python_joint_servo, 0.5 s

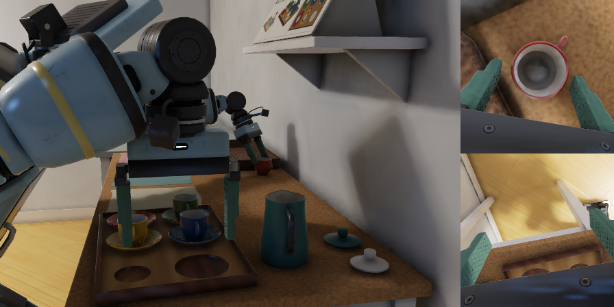R joints 154 88 -93 104 -82 115 -73, 392 -531 181, 0 0 -100, -100 0 0, 110. L joints 118 37 -68 35 91 -76 -44, 746 420 56, 37 -29 -88, -62 -78 0, 76. Torso joints 281. Base. Camera 352 -1037 378, 19 96 -20, 98 -20 0
right.servo_j([2.691, 1.542, -1.623, 1.814, -1.438, 2.015, -1.267])
right.gripper.move(0.110)
left.servo_j([2.067, 0.649, -1.182, 0.612, 1.592, -1.319, -0.767])
left.gripper.move(0.076)
torso.move(0.281)
base.move(0.000, 0.000, 0.000)

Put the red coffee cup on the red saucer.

left.servo_j([2.044, 0.585, -1.173, 0.517, 1.582, -1.279, -0.812])
